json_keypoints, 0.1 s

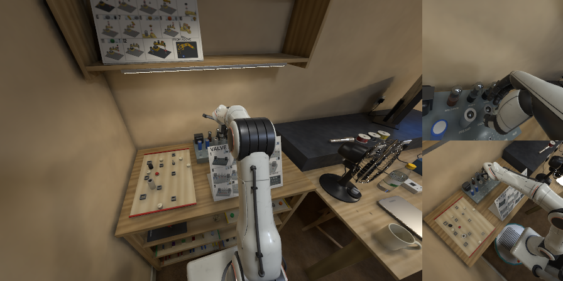R 795 -177 961, 11 1 -99, 72 -69 8, 36, tips 21 38 177, 33 95 178, 9 94 178, -14 57 93, -30 55 85. Base. Camera 26 133 1545, 77 -21 -61, -27 -96 0
{"arm": {"points": [781.4, -177.7, 1079.9, 775.0, -157.4, 958.5, 815.1, -195.8, 962.8], "thumb": [20.7, 37.8, 176.7], "index": [33.4, 95.1, 177.7], "middle": [8.7, 94.4, 178.1], "ring": [-14.2, 56.5, 93.0], "little": [-29.8, 55.5, 84.8]}, "base": [0.0, 0.0, 0.000]}

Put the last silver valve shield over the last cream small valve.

{"arm": {"points": [781.3, -177.4, 1096.6, 774.9, -157.2, 975.2, 814.8, -195.3, 979.4], "thumb": [20.8, 37.9, 176.7], "index": [33.4, 94.9, 177.6], "middle": [8.6, 94.3, 178.2], "ring": [-14.4, 56.9, 93.4], "little": [-29.9, 55.8, 84.3]}, "base": [-0.1, 0.1, 0.000]}
